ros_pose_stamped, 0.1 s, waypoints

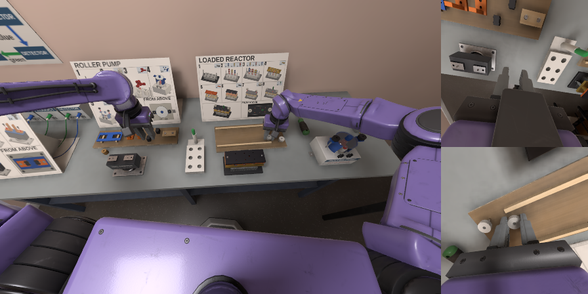R 555 -190 32, 0 0 -100, 6 100 0, 25. L 425 308 161, 0 0 -100, 15 -99 0, 25. Base. Head 5 59. Camera 118 6 620, 52 5 -85, 9 -100 0
right_pose: {position: {x: 0.5548, y: -0.1897, z: 0.0325}, orientation: {x: 0.031, y: 1.000, z: 0.000, w: 0.002}}
right_gripper: {position: 0.0251}
left_pose: {position: {x: 0.4249, y: 0.3080, z: 0.1615}, orientation: {x: -0.997, y: -0.077, z: 0.001, w: 0.001}}
left_gripper: {position: 0.0250}
base: {forward: 0.0000, left: 0.0000, turn_left: 0.000}
head: {pan: 0.088, tilt: 1.023}

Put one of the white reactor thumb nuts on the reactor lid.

right_pose: {position: {x: 0.5548, y: -0.1896, z: 0.0546}, orientation: {x: 0.031, y: 1.000, z: 0.001, w: -0.001}}
right_gripper: {position: 0.0199}
left_pose: {position: {x: 0.4248, y: 0.3078, z: 0.1617}, orientation: {x: -0.997, y: -0.074, z: -0.002, w: 0.000}}
base: {forward: 0.0000, left: 0.0000, turn_left: -0.001}
head: {pan: 0.083, tilt: 1.015}
